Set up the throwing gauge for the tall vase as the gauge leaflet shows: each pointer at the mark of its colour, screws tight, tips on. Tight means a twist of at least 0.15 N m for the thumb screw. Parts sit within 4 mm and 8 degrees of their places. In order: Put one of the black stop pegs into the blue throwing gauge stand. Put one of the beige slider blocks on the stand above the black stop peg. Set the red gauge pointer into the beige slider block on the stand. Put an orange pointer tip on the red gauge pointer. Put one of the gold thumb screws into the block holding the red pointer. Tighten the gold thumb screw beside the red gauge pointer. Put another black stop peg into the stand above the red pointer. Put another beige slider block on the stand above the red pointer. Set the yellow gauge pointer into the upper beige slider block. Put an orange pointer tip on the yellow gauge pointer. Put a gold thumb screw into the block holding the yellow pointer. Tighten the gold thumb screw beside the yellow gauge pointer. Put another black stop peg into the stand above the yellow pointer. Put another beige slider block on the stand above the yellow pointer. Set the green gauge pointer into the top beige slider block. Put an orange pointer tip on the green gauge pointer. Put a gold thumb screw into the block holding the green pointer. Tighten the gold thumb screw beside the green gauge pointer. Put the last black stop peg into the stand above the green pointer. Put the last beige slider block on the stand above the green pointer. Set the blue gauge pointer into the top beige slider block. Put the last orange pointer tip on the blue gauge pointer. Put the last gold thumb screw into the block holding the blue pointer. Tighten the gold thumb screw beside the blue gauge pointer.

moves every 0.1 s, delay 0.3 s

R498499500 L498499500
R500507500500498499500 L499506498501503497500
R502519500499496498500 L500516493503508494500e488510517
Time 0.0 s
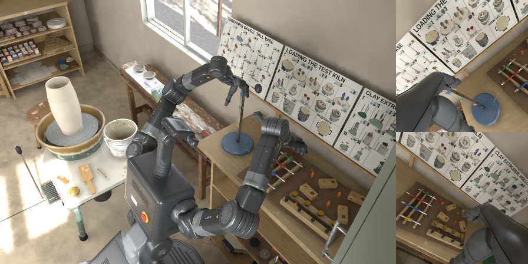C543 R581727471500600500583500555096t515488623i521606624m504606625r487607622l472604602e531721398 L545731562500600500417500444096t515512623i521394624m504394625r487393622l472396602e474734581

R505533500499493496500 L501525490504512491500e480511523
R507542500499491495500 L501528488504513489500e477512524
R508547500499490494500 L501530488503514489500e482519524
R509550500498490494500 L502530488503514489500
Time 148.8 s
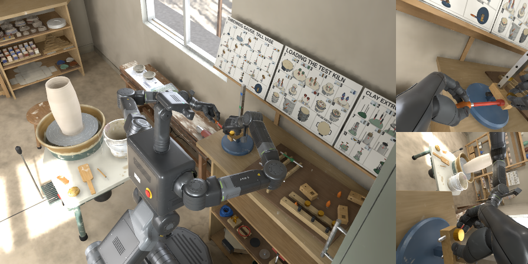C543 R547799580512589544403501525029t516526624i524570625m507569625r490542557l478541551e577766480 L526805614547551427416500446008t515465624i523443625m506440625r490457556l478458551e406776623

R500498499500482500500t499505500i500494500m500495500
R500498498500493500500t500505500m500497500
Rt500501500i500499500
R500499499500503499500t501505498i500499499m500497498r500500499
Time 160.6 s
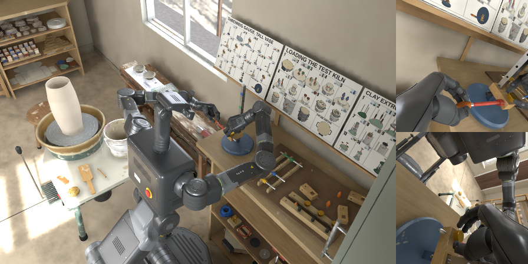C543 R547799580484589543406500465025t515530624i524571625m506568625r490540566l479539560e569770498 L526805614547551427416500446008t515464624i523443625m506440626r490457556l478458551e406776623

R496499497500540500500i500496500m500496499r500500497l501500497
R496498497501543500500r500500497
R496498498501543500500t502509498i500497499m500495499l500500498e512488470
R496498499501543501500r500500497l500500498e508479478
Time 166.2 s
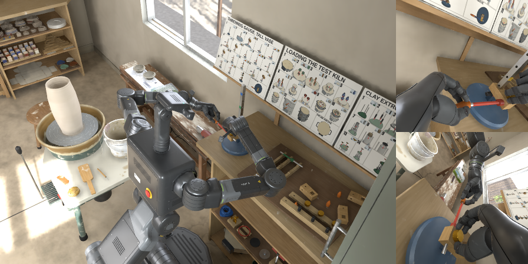C543 R546799581528590533439491579022t512529624i525566625m506566625r490541557l478542551e577776477 L526805614547551427416500446008t515464624i524443625m506440625r490457556l478458551e406776623

R500499498500493500500t501502500
R500499498500498500500t502511496i499496499m500495498r500500499l500501500
R499499498500503500500t503523491i499489498m499489496r500500497l500501498
R498499499500508500500t504532486i498485496m499485494l501500497
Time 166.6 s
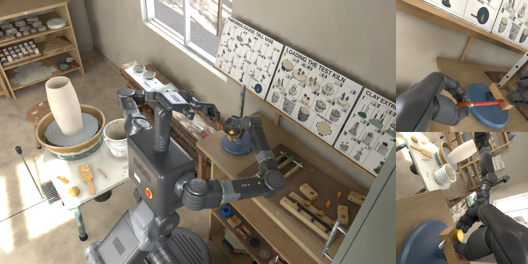C543 R546799581513590542414489550023t514531625i524569625m506568625r490540566l479539559e576779479 L526805614547551427416500446008t515464624i523443625m506439625r490457556l478458551e406776623

R497498499500521500500t504530487r500500497l501500497
R496499499500534499500i498486496m500488496r500500497e500502498
R495499500500542499500t506530486r500500497l500500498e493521511
R496499502500547500500m500489497r500500497l500500498e486526525
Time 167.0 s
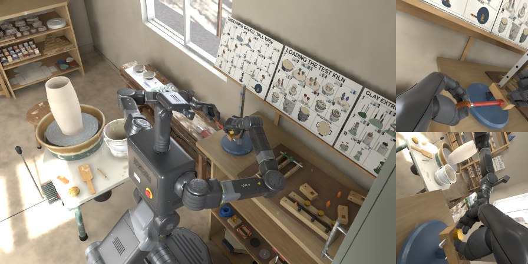C543 R546799581513590541414489551017t514534623i524566624m506565624r490540564l479540558e577779478 L526805614547551427416500446008t515464624i523443625m506439625r490457556l478458551e406776623

R498499503501549500500t509532485i498489496r500500497l500501498e485513533
R499499502501538500500 Lt501490497i500503499m500508497
R500499500501522499500t511532485i498490497r500501498l500501498 Lt501489497
Li499504499m500509496
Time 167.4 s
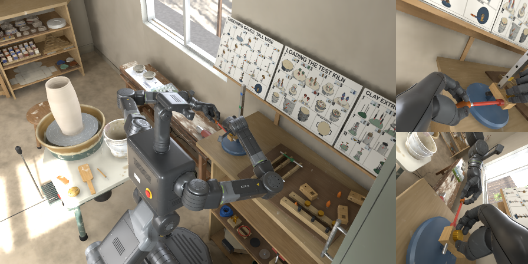C543 R546799581533590528454490588015t511533624i524564624m506563623r490540560l479539554e574784482 L526806614547551427416500446008t515464624i523443625m506439625r490457556l478458551e406776623

R501500499499503499500
Rt513532485i497490497r499501499l500501499
hold
hold
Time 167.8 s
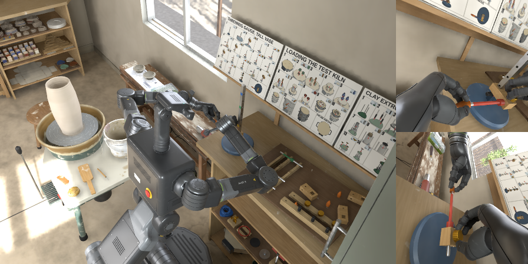C543 R545798581541590516487488598014t510534624i525563624m506563623r491541557l479541552e572785489 L526805614547551427416500446007t515463624i524443625m506439626r490457556l478458551e406776623

Rt513533484m499490497r500502499
Rt512528488i498491497m500492497r500501499
R501500499500499500500t505512496i499496499m500497499
R501500498500495500500t500499500i500501500m501500500r500499501
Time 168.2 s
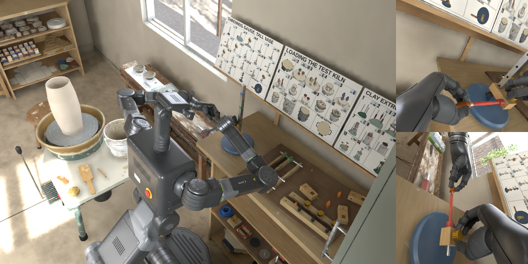C543 R546798581541590515487489599015t510533624i524563624m506563623r490541557l478542551e571784489 L526805614547551427416500446007t515464625i523443625m506439625r490457556l478458551e406776623

R501500497499484500500m500502500
R501500497499471500500t500499500i500502500m500503501 Lt500492497i500501499m500507497
R502500497499463500500t500499500i500502500m500504501
R503499497500461500500t500497500i500504500m500505501
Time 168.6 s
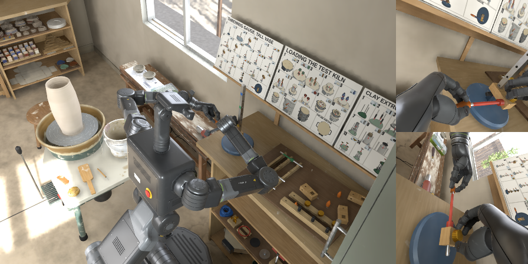C543 R546799581540590518481489598017t510531624i525565624m506562623r490542556l478542551e572785488 L526805614547551427416500446008t515464625i523444625m506440625r490457556l478458551e406776623

R503499497500461501500i500503500m500504500
R503498498500462501500t504502500i499501501m500502502r500499507l501498507
R502498499501471501500t505506500i499498501m500498502r500499509l501497509
R501498499501483501500l500498507
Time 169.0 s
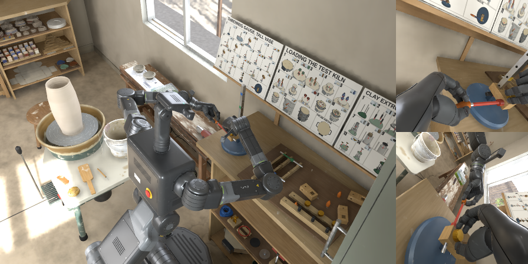C543 R546799581527590534436491576024t510529624i525568624m506567624r490541557l478542551e575785480 L526805614547551427416500446008t515465624i523443625m507440625r490457556l478458551e406776623

R500499499501492500500t501500500i500496500m500495500
Ri499500500m500494500
R499499499500502500500
R499499498500506500500t501504499i500498500m500499499
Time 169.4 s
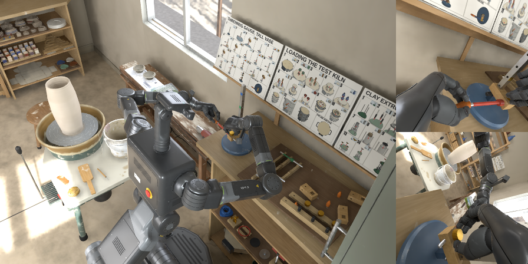C543 R547799581513590541414489550020t515532625i524568625m506566626r490540565l479539560e574786481 L526805614547551427416500446008t515465624i523443625m507440625r490457556l478458551e406776623

R499499499500519500500t502516496i500493499m500495497r500500498l501501498
R498499499500534500500t503526491i499488497m500489495r500500497
R497499500500544500500t505533486i498484495m499484493r500500497l501500497
R496499501500547500500t506531486i497484494m499485493r500500497l500500497
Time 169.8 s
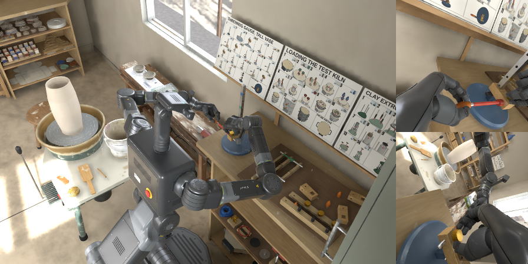C543 R546799581515590541416490554019t514531624i524566625m506564626r490540566l478539560e574786481 L526805614547551427416500446008t515465624i523443625m507440625r490457556l478458551e406776623

R497498502501548500500t509532485i497483494m499485493r500500497
R497497501501537499500t512532486r500500497l501500498
R497496499501521499500t513531486m500489496r500500497l501501498
R496497498500508499500i496483494m501493497l500501498
